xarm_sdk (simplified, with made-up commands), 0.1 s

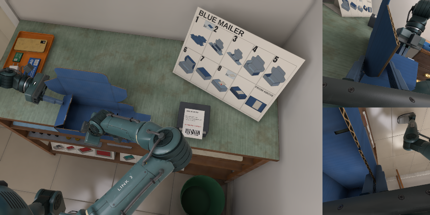R 398 -83 34, -1 43 -90, -100 -4 -1, 3. L 512 45 93, -3 -96 -28, -98 -2 20, 49. Base. Camera 156 -402 984, 40 7 -92, 19 -98 1
right.set_servo_cartesian([397.8, -82.7, 34.3, -179.4, 25.4, -87.2])
right.set_gripper_position(20)
left.set_servo_cartesian([512.5, 44.9, 92.6, 144.0, -70.1, -54.2])
left.set_gripper_position(375)
base.move(0.0, 0.0, 0.0)

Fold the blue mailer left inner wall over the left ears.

right.set_servo_cartesian([397.4, -82.9, 32.2, -179.6, 25.2, -87.1])
right.set_gripper_position(0)
left.set_servo_cartesian([512.2, 42.9, 91.1, 143.7, -70.3, -53.2])
base.move(-0.2, 0.1, 0.0)
